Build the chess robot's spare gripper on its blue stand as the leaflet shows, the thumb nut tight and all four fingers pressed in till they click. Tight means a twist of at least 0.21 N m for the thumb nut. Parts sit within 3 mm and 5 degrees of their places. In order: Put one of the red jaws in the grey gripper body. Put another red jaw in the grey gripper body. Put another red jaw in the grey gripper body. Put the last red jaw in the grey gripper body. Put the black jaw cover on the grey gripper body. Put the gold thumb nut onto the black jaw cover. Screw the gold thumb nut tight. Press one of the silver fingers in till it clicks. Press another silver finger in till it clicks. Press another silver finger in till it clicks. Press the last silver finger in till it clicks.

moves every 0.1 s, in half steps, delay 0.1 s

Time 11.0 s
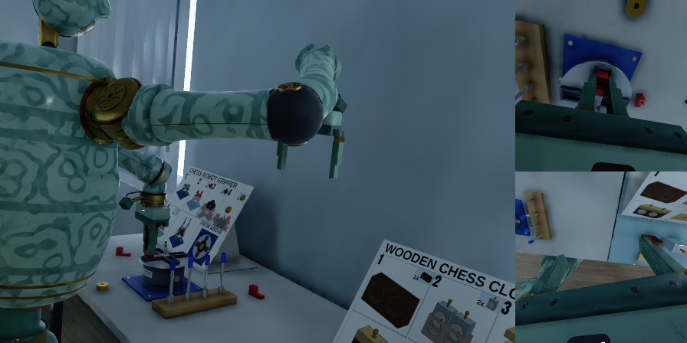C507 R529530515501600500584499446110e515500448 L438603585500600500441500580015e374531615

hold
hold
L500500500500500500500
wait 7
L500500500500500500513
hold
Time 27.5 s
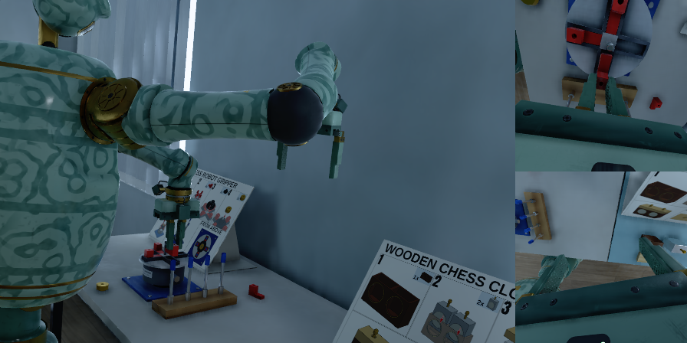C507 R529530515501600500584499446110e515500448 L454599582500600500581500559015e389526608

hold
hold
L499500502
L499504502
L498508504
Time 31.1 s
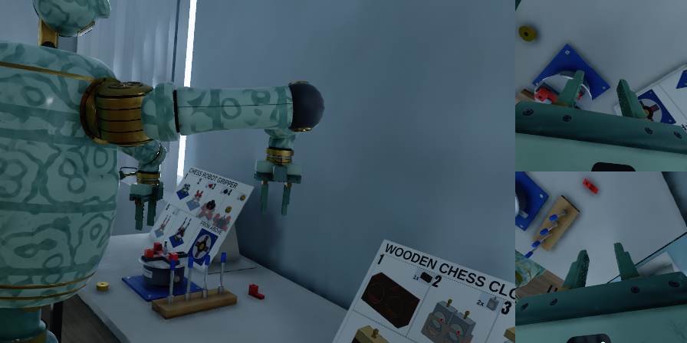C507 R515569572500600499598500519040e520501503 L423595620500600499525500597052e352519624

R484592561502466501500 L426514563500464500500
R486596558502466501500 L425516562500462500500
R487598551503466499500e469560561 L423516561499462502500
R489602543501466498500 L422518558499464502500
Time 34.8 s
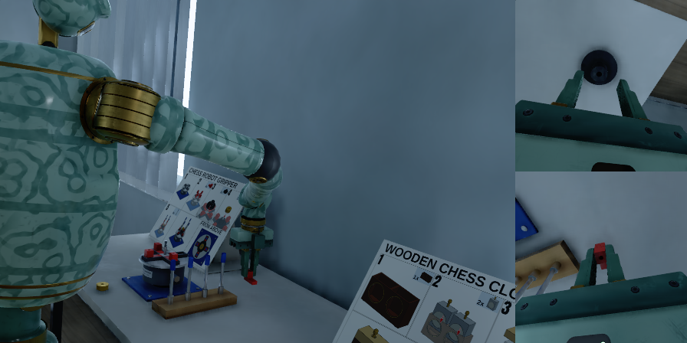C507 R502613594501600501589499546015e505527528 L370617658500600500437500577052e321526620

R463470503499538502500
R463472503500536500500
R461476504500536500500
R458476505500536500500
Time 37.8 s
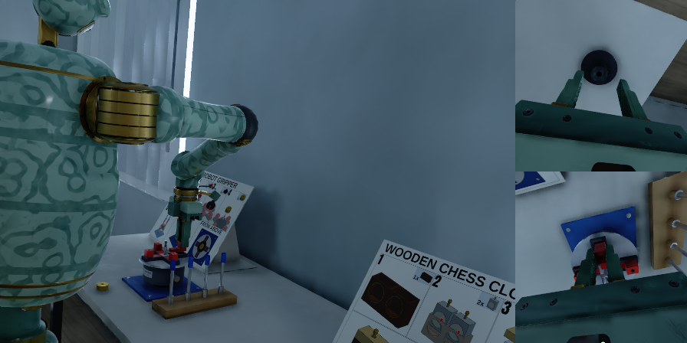C507 R456601600500600500560500420015e491512545 L370617658500600500437500577052e321526620

R497510501
R500510500
R500508500
R500508500
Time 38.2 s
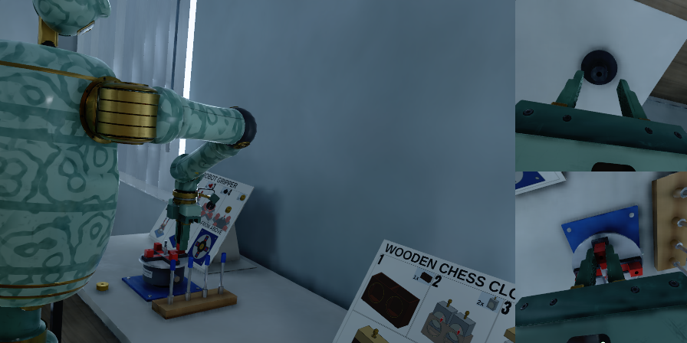C507 R456603600499600500560501420015e490513545 L370617658500600500437500577052e321526620

R500508500
R498508499
R498506499
R498506499
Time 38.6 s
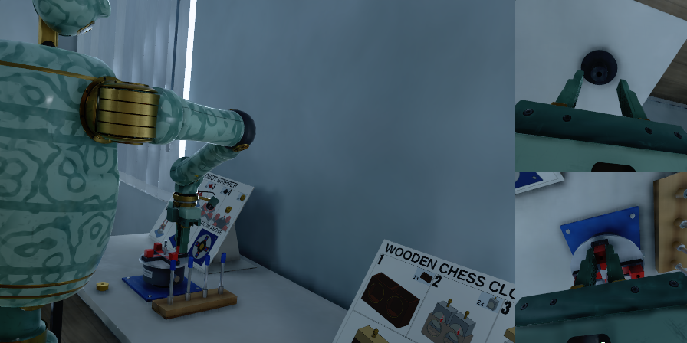C507 R456605600500600500560501420015e490514546 L370617658500600500437500577052e321526620

hold
hold
R500500500
hold
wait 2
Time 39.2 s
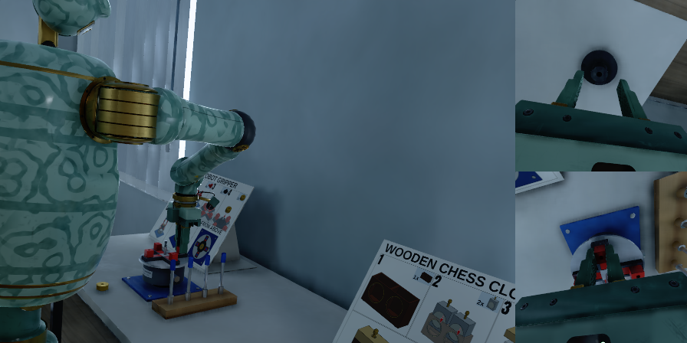C507 R456605600499600500560501420015e490515546 L370617658500600500437500577052e321526620

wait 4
R500500500500500500513 L502514496
R500496500 L503530493
R502474496 L501534494
R506448492 L502528496500500500460
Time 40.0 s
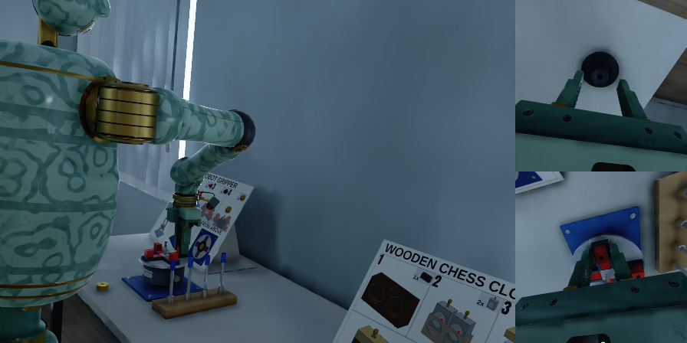C507 R456604600499600500560500420028e490513545 L370621657500600500437500577052e323528620

R521430474 L499516497500500500460
R537424453500500500507 L501500498501500498462
R552432436 L504474495501496498500
R558448428498498499500 L514448489500490500500
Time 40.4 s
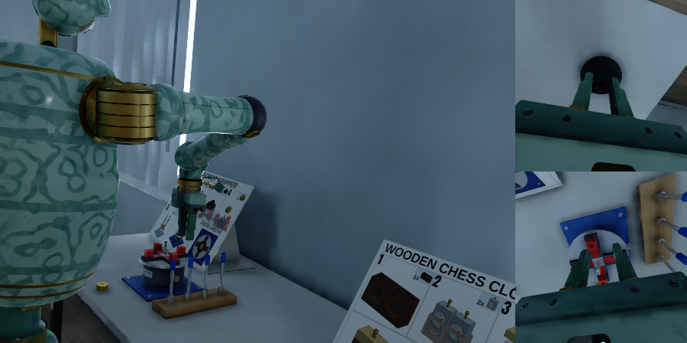C507 R461590593499600501560501420035e501501537 L371624657500600500437500577025e322528620

R563460422 L532432473500482500500
R567468419 L551428458500478500500
R569474415 L565432447500476500500
R569480415 L572440441500476500500
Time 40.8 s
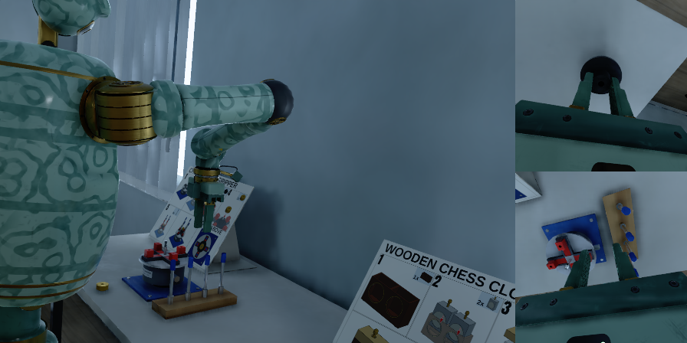C507 R475581577500600501561501421035e513495519 L378610650500600501427500568025e321521621

R569486413 L575448438498476499500e537472515
R569490415 L574454436498476499500
R569494413497500501500 L577458435499476502500
R569498413e525524386 L580462434500476500500
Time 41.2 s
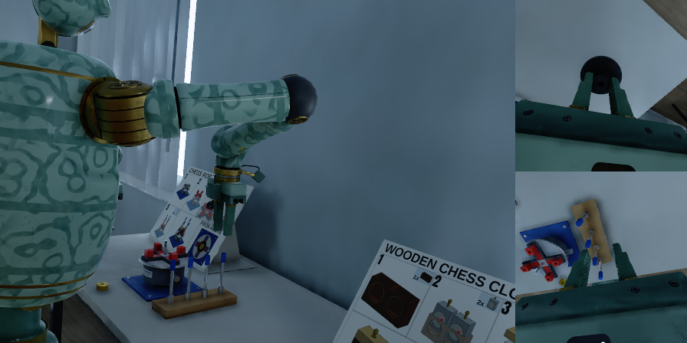C507 R489578559500600501561501421035e521495496 L394599637500600500416500554025e330516624

R569508415e516530390 L581466432498476499500
R563516422498498499500e507530401 L581468432498476499500
R546524444 L581470432498476499500
R527528466 L581474432500476500500
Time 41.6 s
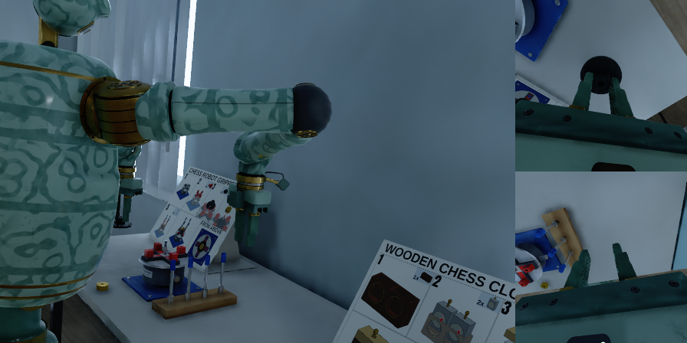C507 R503580543500600501561501421035e523501476 L411592623500600500407500538025e345512625

R511520485 L581476432500476500500
L581478432499476497500
L582482430499478497500
L581486432501478498500
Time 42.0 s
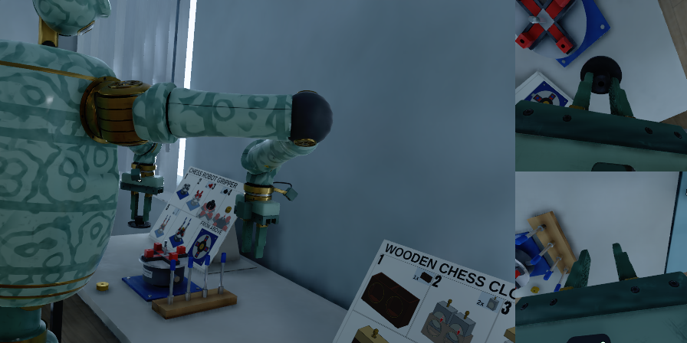C507 R506584540500600500562500421035e523502474 L428587608500600500402500521025e364509623

L581494432500476500500
R500500500 L574502436498478499500
L553514452499484497500
L531522472501490498500
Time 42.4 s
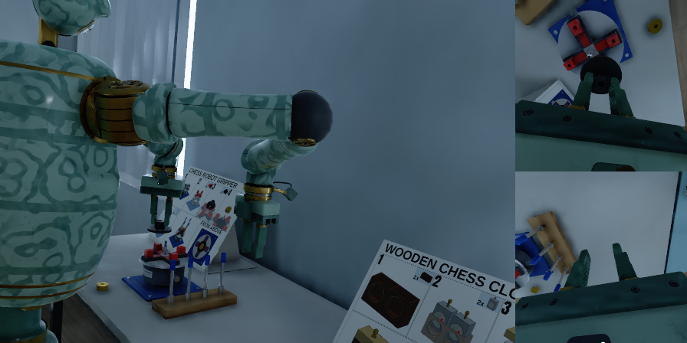C507 R506584540500600500561500421035e523502475 L445587594499600500400499505025e381509616

L511516490
hold
hold
L498500499
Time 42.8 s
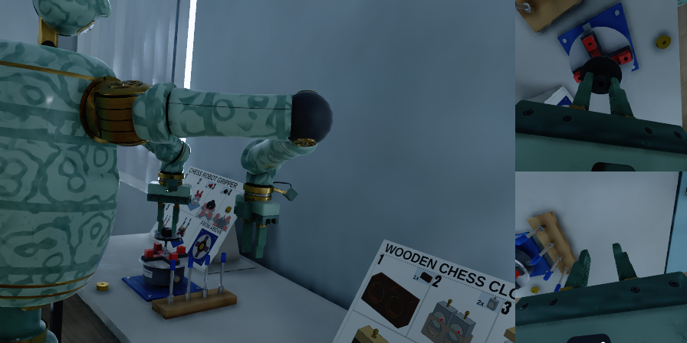C507 R506584540500600500561500421035e523502475 L447590592500600500400500502025e383510614

hold
L498504499
L498508499
L498510499
L499510502
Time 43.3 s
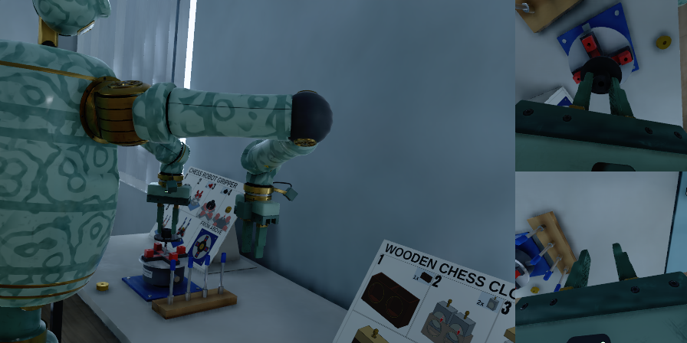C507 R506584540500600500561500421035e523502475 L447591592500600500400500502025e383511614

L499510502
L500510500
L499510497
L499510497
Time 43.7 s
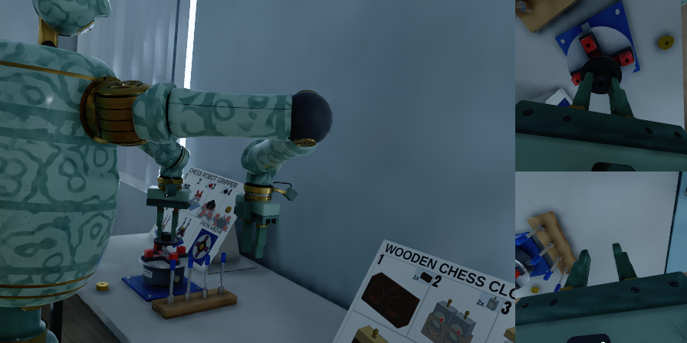C507 R506584540500600500561500421035e523502475 L447594592500600500400500502025e383513614

L498510499
L500510500
L500512500
L500512500
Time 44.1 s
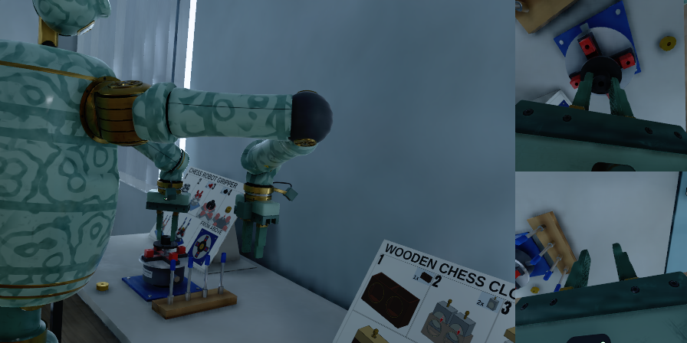C507 R506584540500600500561500421035e523502475 L447596592500600500400500502025e384515614

L498510499
L498510499
L498510499
L500510500
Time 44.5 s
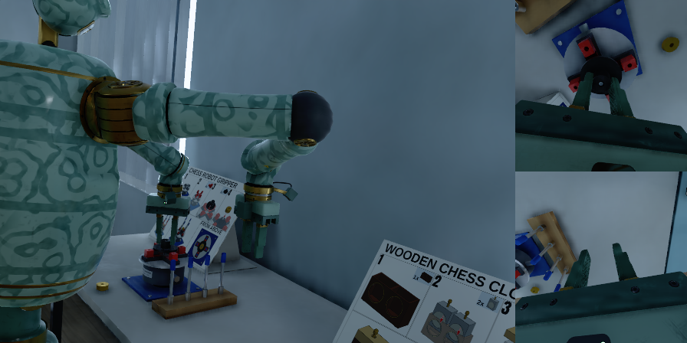C507 R506584540500600500561500421035e523502475 L447599592500600500400500502025e384516614

L500510500
L498510499
L498510499
L500510500
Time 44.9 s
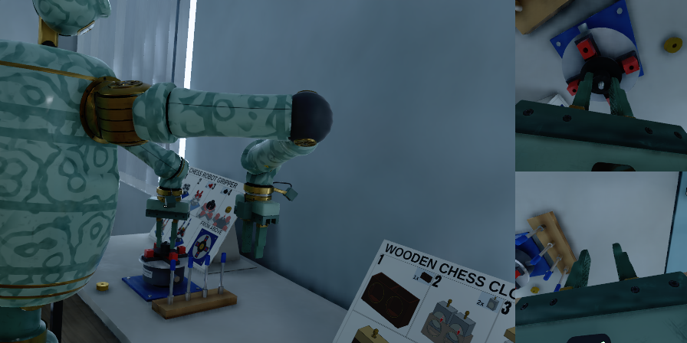C507 R506584540500600500561500421035e523502475 L447601592500600500400500502025e384518613

L500508500
hold
hold
L500500500
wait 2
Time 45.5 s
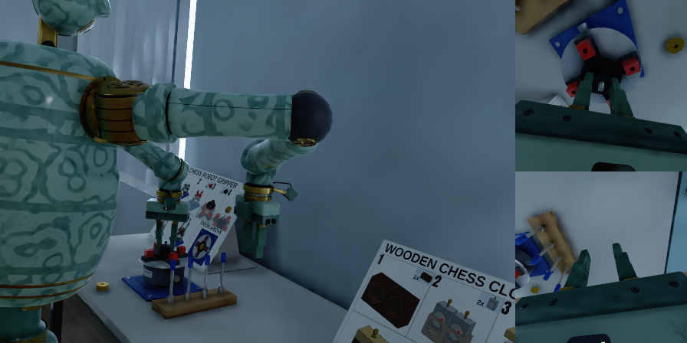C507 R506584540500600500561500421035e523502475 L447602592500600500400500502025e384518613

hold
L500500500500500500515
hold
hold
hold
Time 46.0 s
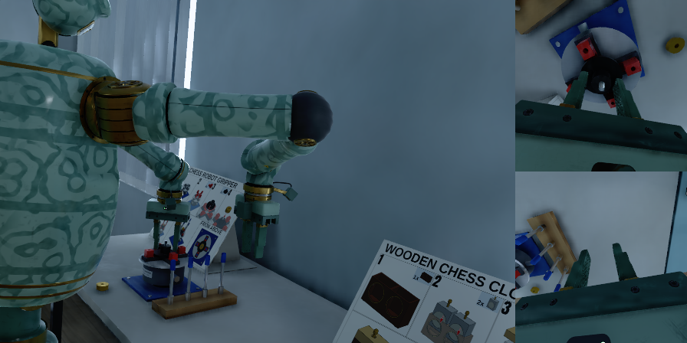C507 R506584540500600500561500421035e523502475 L447602592500600500400500502040e384518613

L499496497
L496478494500502500500
L493462488500506500500
L478460467500510500500
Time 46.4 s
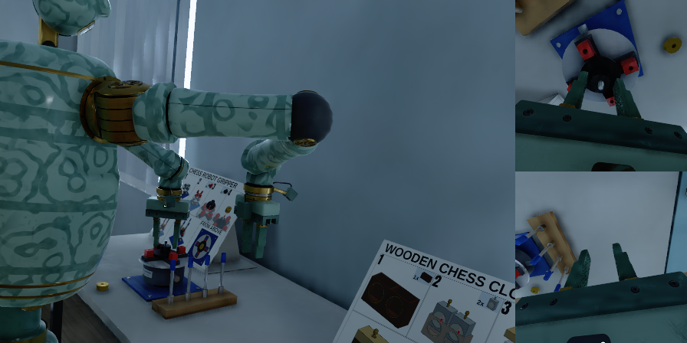C507 R506584540500600500561500421035e523502475 L447598591500600500400500504040e384516614

L458472447500514500514
L440494439500516500500
L428516442500518500500
L420534454499520502500
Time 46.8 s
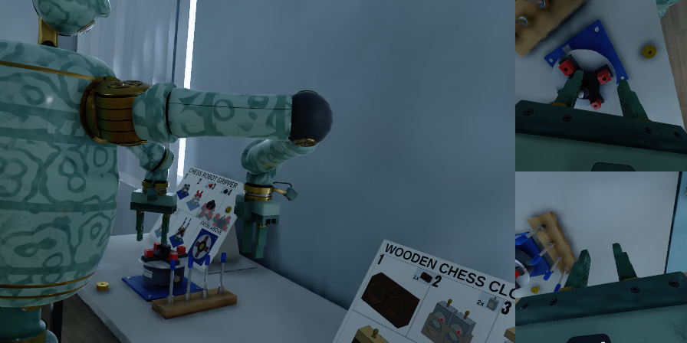C507 R506584540500600500561500421035e523502475 L435596580501600501401501515054e380513616

L418546468499520502500
L420554482499518502500
L424560493500518500500
L432564499500518500500
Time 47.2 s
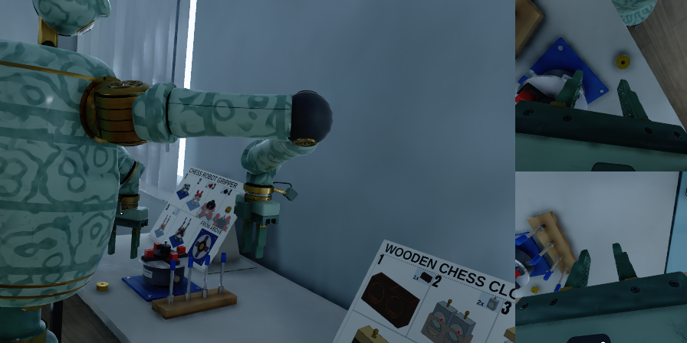C507 R506584540500600500561500421035e523502475 L418607575500600500404500529054e371520619

L445566505500516500500
L466556506500510500500
L483540503500506500500
L496520500500504500500
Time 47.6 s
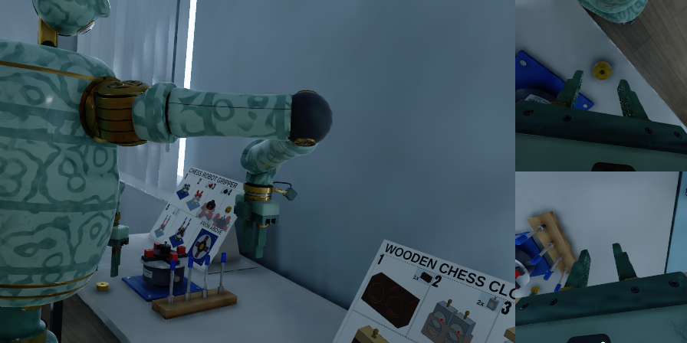C507 R505584540500600500561500421035e523502475 L410619576500600500407500537054e365528619

hold
L500500500
hold
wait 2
L499514497
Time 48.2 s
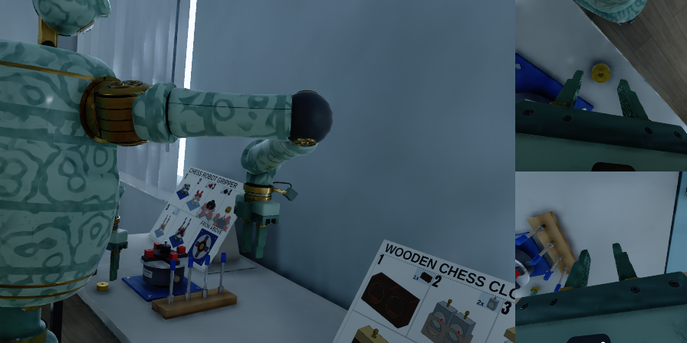C507 R506584540500600500561500421035e523502475 L410620576500600500408500538054e365529619

L499526497
L500528500
L500524500
L498514499
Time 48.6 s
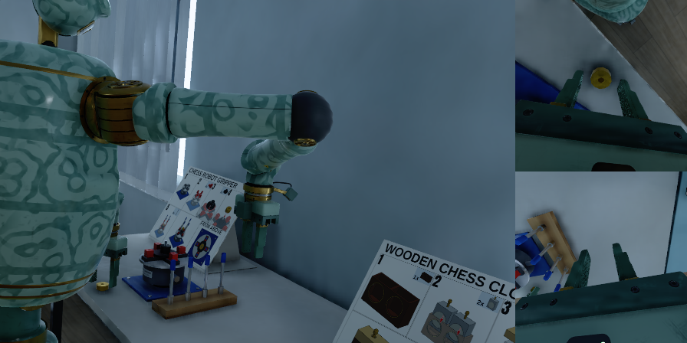C507 R506584540500600500561500421035e523502475 L410626576500600500408500538054e365533618

hold
hold
L500500500500500500460
L500500500500500500460
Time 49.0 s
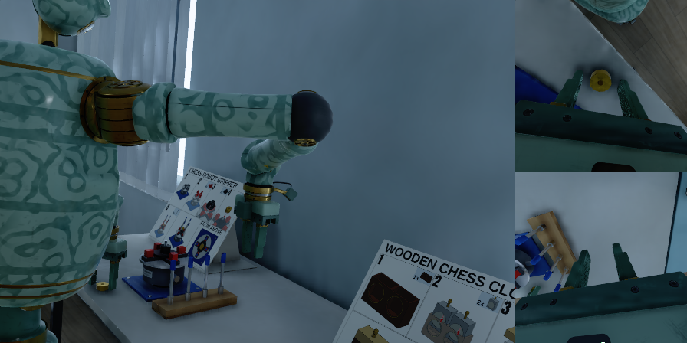C507 R506584540500600500561500421035e523502475 L410626576500600500408500538053e365533618

L500500500500500500460
L500498500500500500490
L500494500500498500490
L500474500500496500490
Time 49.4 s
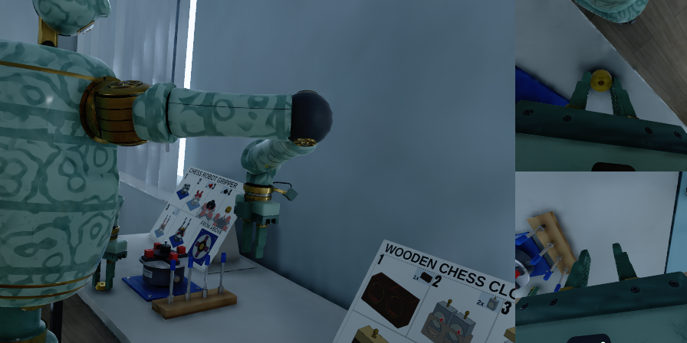C507 R506584540500600500561500421035e523502475 L410626576500600500407500538031e365533618

L504450502500494500500
L512424503500488500500
L521410508500484500500
L535408514499484502500
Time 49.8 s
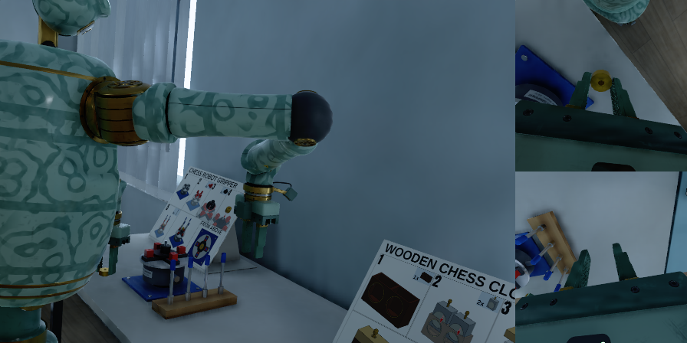C507 R506584540500600500561500421035e523502475 L413612577501600500405501530031e365523621

L548412520499484502500
L561422526500484500500
L570434531500482500500
L579446535500482500500
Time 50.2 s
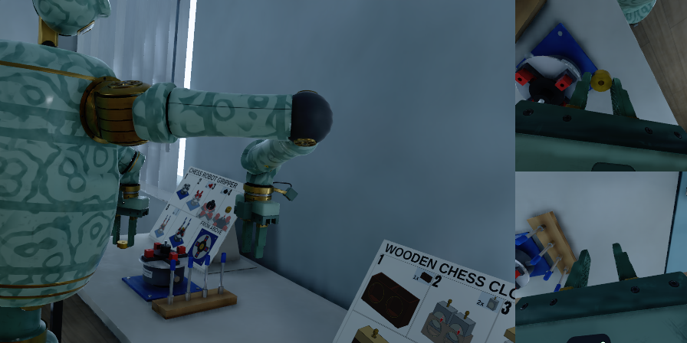C507 R506584540500600500561500421035e523502475 L425595583500600500402500518031e371511620

L584456537500484500500
L586472538500484500500
L580488536501484498500
L557506525501488498500
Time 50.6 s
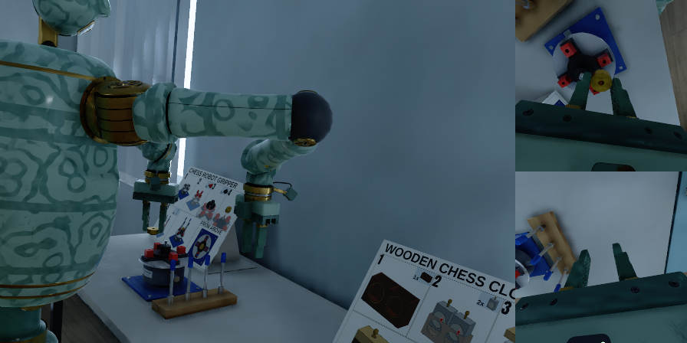C507 R506584540500600500561500421035e523502475 L443589590499600500400499506031e381508616

L531520514501494498500
L512518508
hold
hold
